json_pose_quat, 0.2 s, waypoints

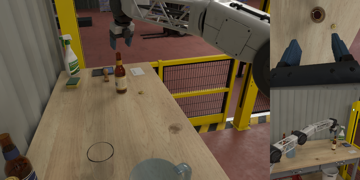R 1111 491 284, 30 13 -95, 38 -92 0, 67. Camera 206 568 524, 87 -13 -47, -17 -98 -5
{"arm": {"position": [1.111, 0.491, 0.284], "rotation": [0.033, -0.967, -0.193, -0.162], "gripper": 0.067}}

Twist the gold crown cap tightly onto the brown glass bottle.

{"arm": {"position": [1.139, 0.491, 0.280], "rotation": [0.033, -0.966, -0.198, -0.166]}}
